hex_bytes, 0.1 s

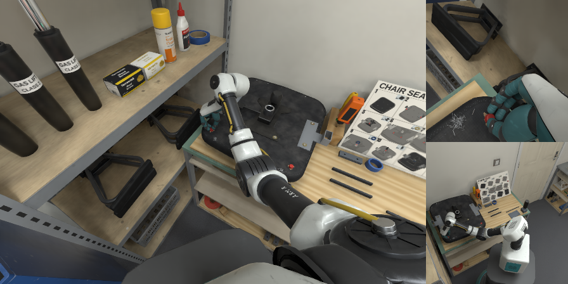R -5 562 535, 10 99 -4, -97 10 21, 4, tips 15 38 123, 24 58 125, 6 56 125, -10 41 62, -21 40 56. Base. Head -20 50. Camera 677, 0 78 63, 100 -1 0

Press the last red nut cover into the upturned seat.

8077EE7CD7B47F47FFD79800800800800800800800800800800800800800800800800800800800800
